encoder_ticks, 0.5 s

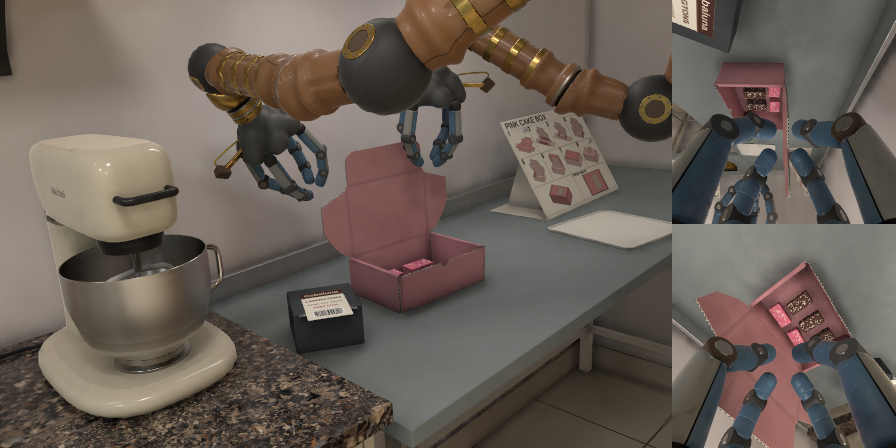R joints -32 31 11 94 -11 -116 -76, 702 14 1134, 15 -1 -99, -4 100 -2, 32, tips 0 -26 179, 26 0 179, 0 26 179, -26 0 180. L joints 35 53 -51 59 73 -95 -131, 806 250 1112, -6 -57 -82, 76 50 -41, 32, tips 0 26 179, 25 0 179, 0 -26 179, -25 0 179. Torso joints 605. Base. Camera -85 955 1351, 73 -63 -27, -67 -74 -8
1679,2399,2177,3116,1923,732,1187,32,0,-26,179,26,0,179,0,26,179,-26,0,180,2449,2648,1473,2714,2882,967,559,32,0,26,179,25,0,179,0,-26,179,-25,0,179,605,0,0,2048

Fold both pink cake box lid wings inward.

1527,2511,2437,3073,1745,731,832,32,0,-26,179,27,0,179,0,26,179,-26,0,179,2448,2648,1473,2715,2882,967,560,32,0,26,179,26,0,179,0,-25,179,-26,0,179,605,0,0,2048
